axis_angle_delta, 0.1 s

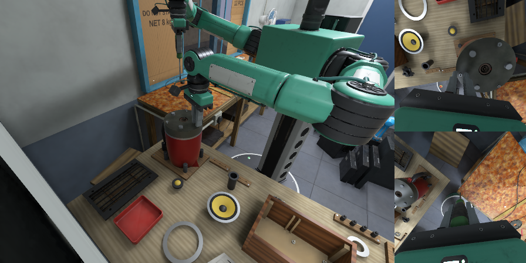R 499 -296 401, 0 0 -100, -26 -97 0, 29. L 581 51 241, 0 0 -100, 6 -100 0, 15. Base. Camera 837 516 602, -39 -69 -61, -88 46 4

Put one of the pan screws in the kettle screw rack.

right position: 0.0 0.0 0.0; gripper: 0.0
left position: -0.1 0.0 -0.7
base: 0.0 0.0 0.0
